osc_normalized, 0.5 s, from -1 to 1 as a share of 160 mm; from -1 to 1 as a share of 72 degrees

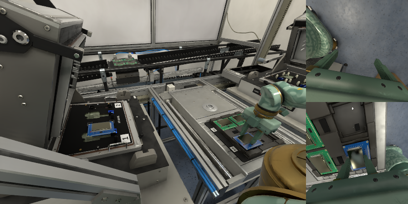R 196 -620 848, 4 8 -100, -92 38 0, 39. L 40 473 559, 0 0 -100, 27 96 0, 110. Base. Head -42 33. Camera 184 -60 1276, 62 -56 -55, -67 -74 0

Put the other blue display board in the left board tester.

[0.127, 0.317, 0.324, 0.000, 0.000, 0.000, 0.47, 0.000, 0.000, 0.000, 0.000, 0.000, 0.000, -1.00, 0.000, 0.000, 0.000, 0.000, 0.000]
